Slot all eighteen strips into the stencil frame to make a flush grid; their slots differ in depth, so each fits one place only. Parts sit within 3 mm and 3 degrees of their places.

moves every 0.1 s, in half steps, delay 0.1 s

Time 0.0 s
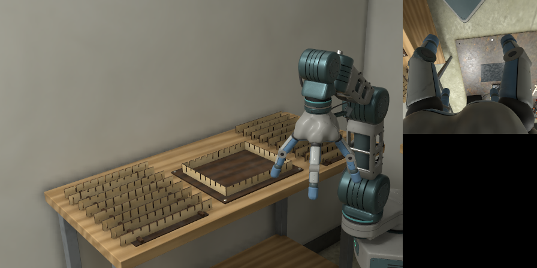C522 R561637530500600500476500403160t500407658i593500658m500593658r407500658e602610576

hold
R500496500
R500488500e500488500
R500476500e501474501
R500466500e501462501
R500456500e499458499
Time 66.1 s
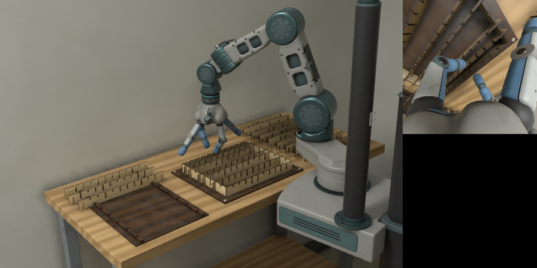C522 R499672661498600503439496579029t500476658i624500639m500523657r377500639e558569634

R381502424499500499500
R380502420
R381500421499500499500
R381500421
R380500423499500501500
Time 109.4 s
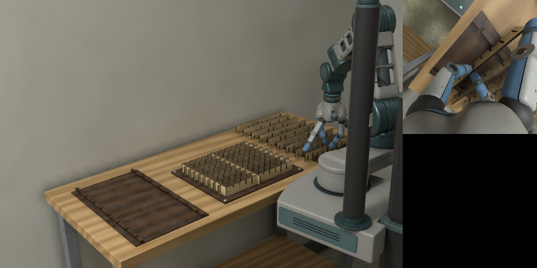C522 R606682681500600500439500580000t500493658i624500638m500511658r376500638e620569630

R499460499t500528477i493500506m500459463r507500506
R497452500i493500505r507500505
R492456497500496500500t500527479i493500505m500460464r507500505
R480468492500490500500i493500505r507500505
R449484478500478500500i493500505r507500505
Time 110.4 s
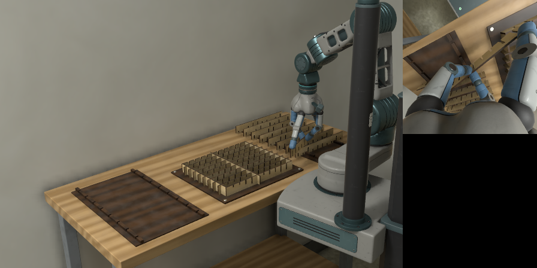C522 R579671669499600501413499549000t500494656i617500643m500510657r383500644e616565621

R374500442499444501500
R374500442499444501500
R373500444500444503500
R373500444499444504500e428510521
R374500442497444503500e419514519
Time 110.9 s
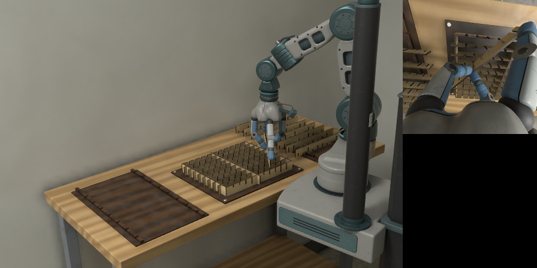C522 R545671654498600500400498498000t500494656i617500643m500510657r383500644e602566626

R374500442499444501500
R377500445500446503500
R385500448500448503500
R405500456500458503500
R428502468500468503500
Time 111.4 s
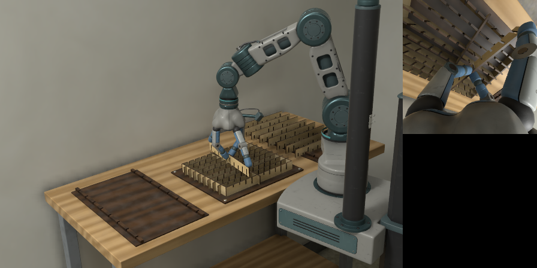C522 R512671640498600498413497450000t500494656i617500643m500510657r383500644e578569630

R456504482500480503500e469514500
R479506493
R494508497499498501500
R499510499
R500508500
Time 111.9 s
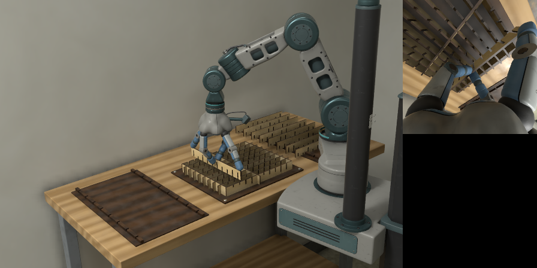C522 R504672636497600497420496440000t500494656i617500643m500510657r383500644e569572629

R501506501
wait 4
Rt500526480i493500505m500459463r507500505
hold
hold
R500502500
R501506501500498503500
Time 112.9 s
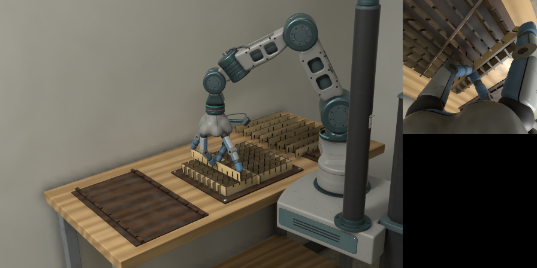C522 R504673636497600497420496440000t500494656i617500643m500510657r383500644e568572630

R504508501
R504510501
R500510500
R499510501
R500510500
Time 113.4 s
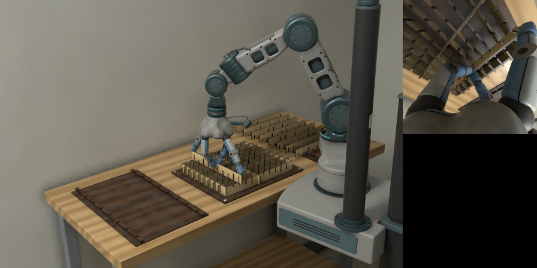C522 R504676636496600497421495439000t500494656i617500643m500510657r383500644e568573630

R500512500
R500512500
R500512500
R500512500
R500512500
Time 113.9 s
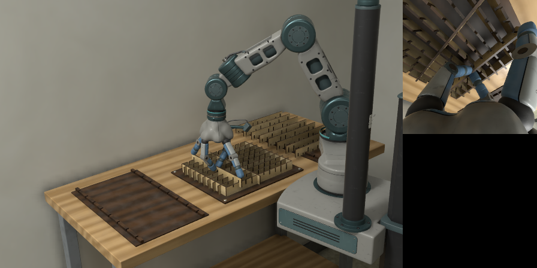C522 R504679637496600497421495439000t500494656i617500643m500510657r383500644e567574630

R500510500
R500510500
R500510500
R500510500
R500506500
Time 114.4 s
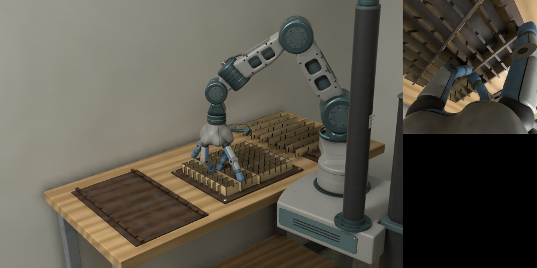C522 R504682637496600497421495439000t500494656i617500643m500510657r383500644e565574630

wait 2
Rt500520486i495500504m500467474r505500504
R500500500t500507496i498500501m500488493r502500501
R500496500t500499500i499500500m500501500r501500500
R500492500t500497500i499500500m500503500r501500500
R500486500t500496500m500505500
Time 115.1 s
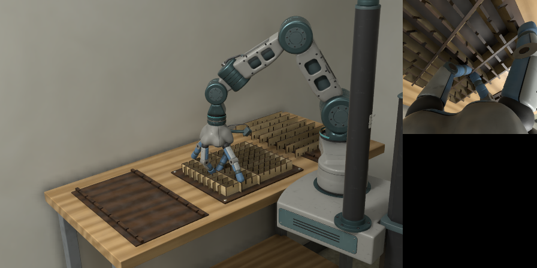C522 R504682637496600497421495439001t500492657i617500643m500512657r383500643e565575630

R500478500t500486500i502500499m500511499r497500498
R503468503500502500500t500487501i506500496m500509500r497500498
R511462506500504500500t500491501r497500498
R531466517500514500500i504500497m500502501r496500497
R555474532500526497500i502500498
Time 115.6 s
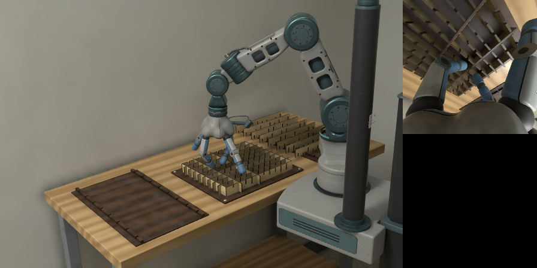C522 R506674637495600497419495441025t500478657i622500640m500522657r380500641e569572630

R582486548500540497500r497500497
R601496558500548497500i501500499r498500498
R608500562501552499500
R609500563500552497500
R609500563500552497500
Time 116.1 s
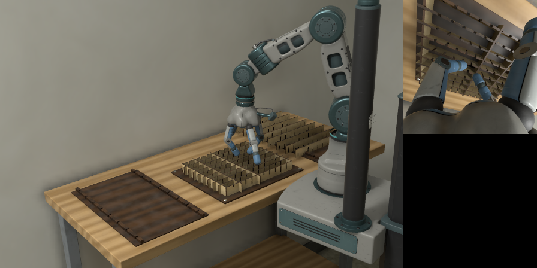C522 R530672651496600500402496478025t500478657i624500638m500522658r376500638e588568630

R611500565500554497500
R611500565500554497500
R609500563500552497500
R609500563500552497500
R610500562500552497500
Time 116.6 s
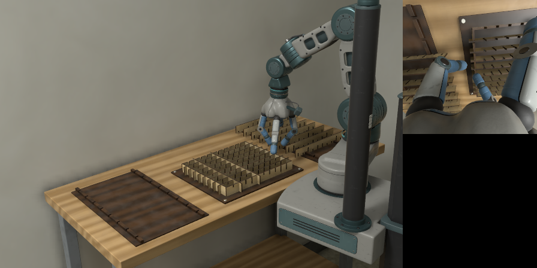C522 R560672668497600501404497528025t500478657i624500638m500522658r376500638e605567627

R609500563500552497500e535504507
R609500563500552497500e535506513
R605502559499550499500
R592502555499546499500
R569506544500536497500
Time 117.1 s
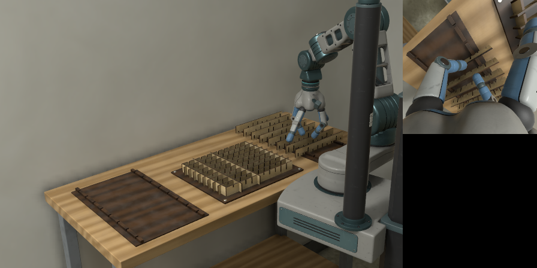C522 R589672685499600500428499569025t500478657i624500638m500522658r376500638e614567629

R551510528501524499500
R527512515501512499500
R510514507501506499500
R503512503
R500508500
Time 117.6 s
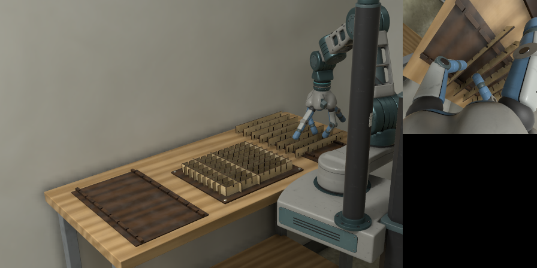C522 R599675690500600500440500580025t500478657i624500638m500522658r376500638e617569633

hold
hold
hold
hold
R500510500t500505500m500494500
R500520500
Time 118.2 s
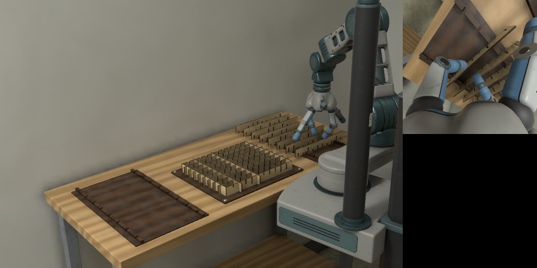C522 R599676690500600500440500580025t500478657i624500638m500522658r376500638e616569634

R500526500t500505500m500494500
R500526500t500505500m500494500
R500520500t500505500m500494500
R500512500t500505500m500494500
R499506499t500505500m500494500
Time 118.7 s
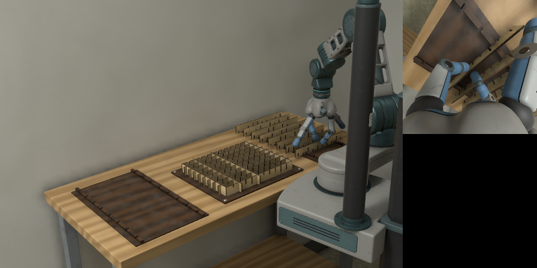C522 R599682690500600500440500580009t500486657i624500638m500514658r376500638e615570637

Rt500505500m500494500
Rt500503500m500497499
R500498500t500511493i497500503m500482488r501500502
R500488500t500521484i493500506m500466473r504500503
R500476500t500529477m500457460r507500506
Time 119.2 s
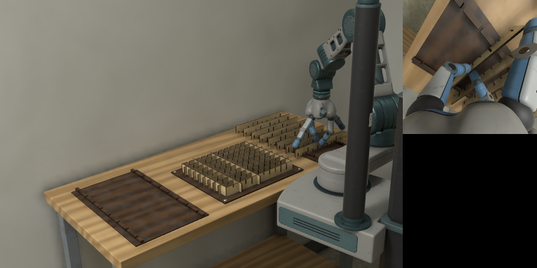C522 R599682690500600500440500580000t500491658i624500638m500509658r376500638e615571637

R500460500t500528479i493500505m500458462r507500506
R500452500i493500505m500459462r507500505
R494456497500504500500i493500505r507500505
R483468492500512500500i493500505r507500505
R459484482500530500500
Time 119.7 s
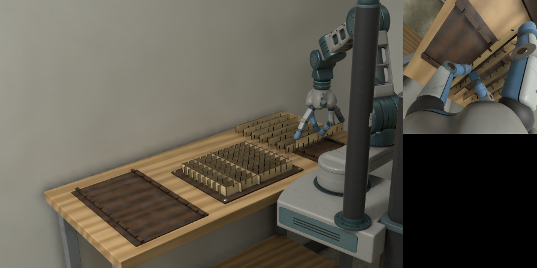C522 R599673690500600500441500581000t500492656i617500644m500507657r382500643e617568632

R436496470500548500500t500527480i493500505r507500505
R414500462501564501500
R404500455501572501500
R398500452501576501500
R398500452501578501500e469502500
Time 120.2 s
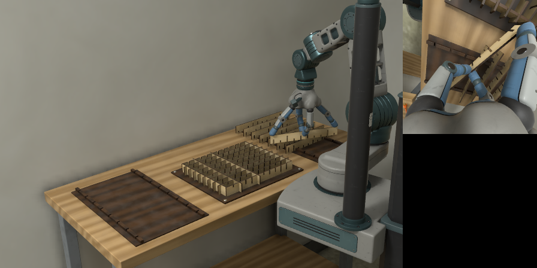C522 R580671682500600502484498599000t500492656i617500644m500507657r383500644e611566628

R398500452501578501500
R401498452501578501500
R399500454501574501500
R408500456500570500500
R425500465500558500500
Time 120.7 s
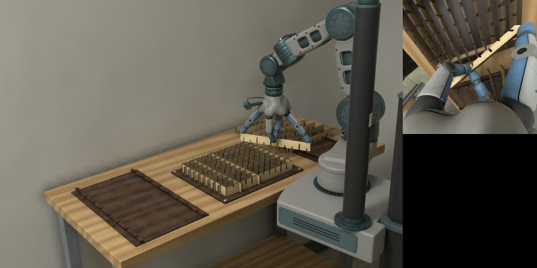C522 R553671669502600503553496585000t500492656i617500644m500507657r383500644e599566630

R442502473500544500500
R465504485500528500500
R483506492500514500500
R494510497
R499510499
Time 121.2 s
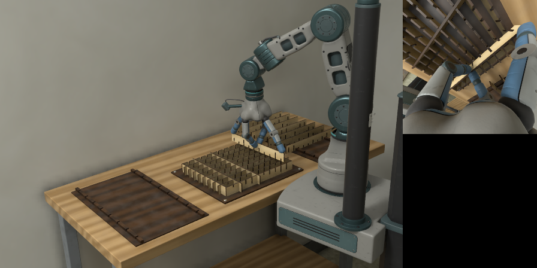C522 R540671663504600503579495560000t500492656i617500644m500507657r383500644e590567632

R500508500
R501504501
R501502501
hold
hold
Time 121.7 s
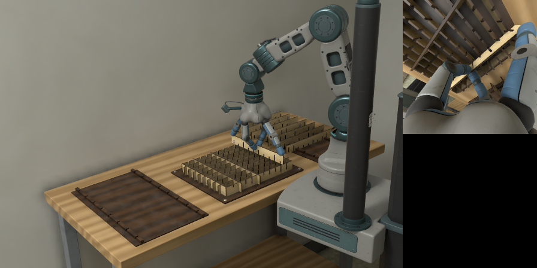C522 R539673663504600502579495561000t500492656i617500644m500507657r383500644e589568632

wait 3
R500502500
R500506500
R500508500
R499510501
R500510500
R500512500
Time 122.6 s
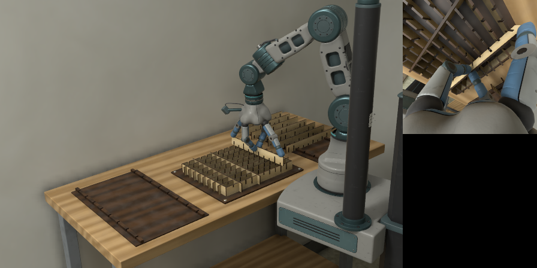C522 R539675663504600502579495561000t500492656i617500644m500507657r383500644e588568633

R500512500
R500510500
R500510500
R500512500
R500512500
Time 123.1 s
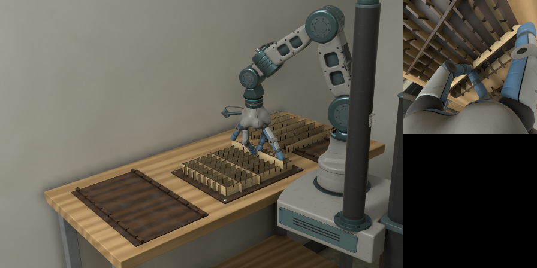C522 R539678663504600502579495561000t500492656i617500644m500507657r383500644e586568634

R500510500
R500510500m500458461r507500505
R500512500
R500512500
R500510500
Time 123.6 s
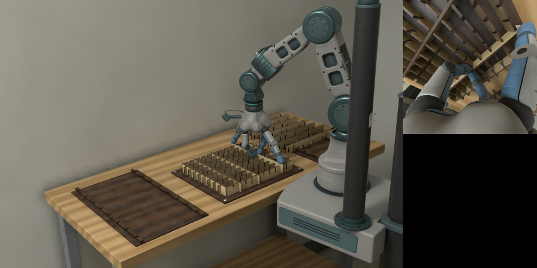C522 R539681663504600502579495561000t500492656i617500644m500507657r383500644e585569635

hold
R500502500
R500502500501500499500
hold
R500500500
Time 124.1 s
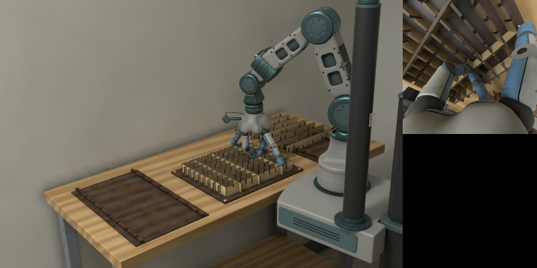C522 R539682663504600503579495560000t500492656i617500644m500507657r383500644e584569635

Rt500514491i497500503m500476483r503500503
Rt500501500i501500500m500499500r499500500
R500496500t500498500m500502500
R500494500t500496500i497500502m500504500r503500502
R500490500t500490500m500511499
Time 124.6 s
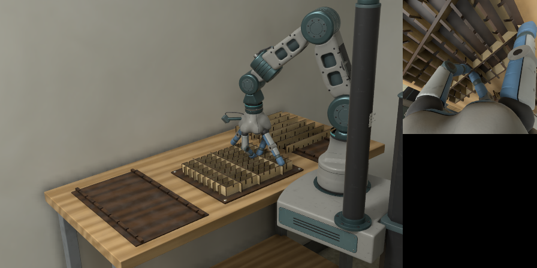C522 R539682663504600503579495560001t500490657i618500643m500510658r382500643e584569635

R500484500t500487500i504500496m500513499r496500496
R501474501t500492501i507500494m500509500r493500494
R506464503500498500500i507500494r493500494
R518464513499486501500i504500496r496500496
R538470527499466501500i503500498r497500498
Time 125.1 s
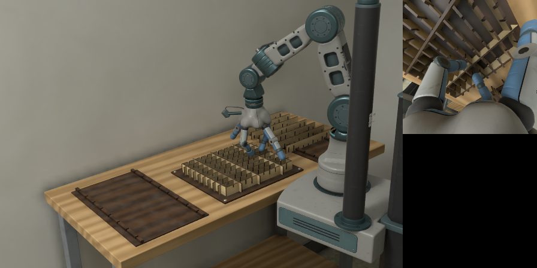C522 R540676663504600503579495561025t500477657i621500640m500522657r379500640e587568633

R561480544499446501500
R582492556499430501500
R595498566497420500500
R601500569497416500500
R599500568497414500500
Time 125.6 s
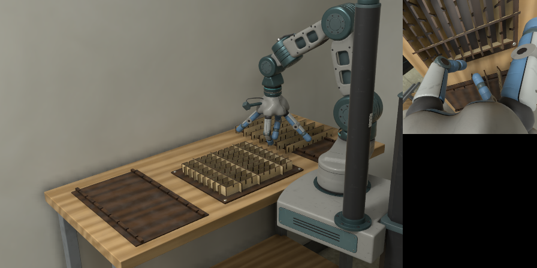C522 R557672676501600503538497593025t500478657i624500638m500522657r376500638e600567632

R599500568499414499500
R595502566499418499500e534514523
R589502563499424499500e533516527
R577504554499436499500e524514527
R554508539500452497500
